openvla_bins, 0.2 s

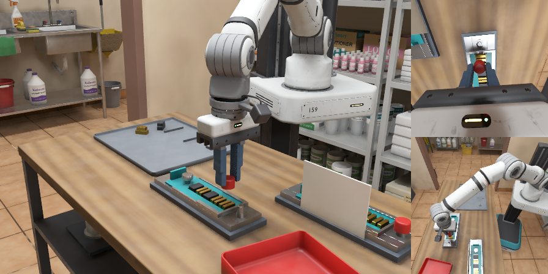R 42 73 820, 0 94 34, -79 21 -58, 25. Base. Camera 1316, 0 -94 -34

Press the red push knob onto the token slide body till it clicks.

139 138 113 128 128 128 28 128 128 128
